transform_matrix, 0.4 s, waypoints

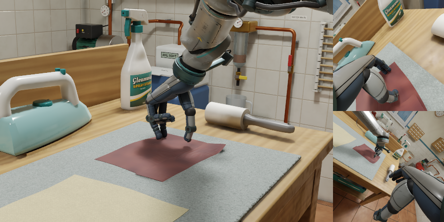R 432 -1 1119, 0 0 -100, 88 48 0, 93, tips 15 -10 122, 21 103 119, 4 105 123, -13 105 119, -28 101 98. L 686 302 907, -13 -6 -99, -86 -48 14, 54, tips 15 -13 122, 24 -82 123, 7 -82 122, -9 -31 78, -19 -32 71. Camera -117 665 1197, 89 -38 -26, -39 -92 2
right matrix: -0.479 0.878 0.002 0.432 0.878 0.479 0.001 -0.001 0.000 0.002 -1.000 1.119; gripper: 0.093; thumb: 0.015 -0.010 0.122; index: 0.021 0.103 0.119; middle: 0.004 0.105 0.123; ring: -0.013 0.105 0.119; little: -0.028 0.101 0.098
left matrix: 0.485 -0.865 -0.129 0.686 -0.874 -0.481 -0.063 0.302 -0.008 0.143 -0.990 0.907; gripper: 0.054; thumb: 0.015 -0.013 0.122; index: 0.024 -0.082 0.123; middle: 0.007 -0.082 0.122; ring: -0.009 -0.031 0.078; little: -0.019 -0.032 0.071

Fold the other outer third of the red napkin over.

right matrix: -0.479 0.878 0.001 0.432 0.878 0.479 0.000 0.000 -0.001 0.001 -1.000 1.119
left matrix: 0.488 -0.862 -0.136 0.671 -0.873 -0.484 -0.066 0.321 -0.009 0.151 -0.988 0.904; gripper: 0.055; middle: 0.006 -0.082 0.123; ring: -0.009 -0.031 0.077; little: -0.018 -0.032 0.070
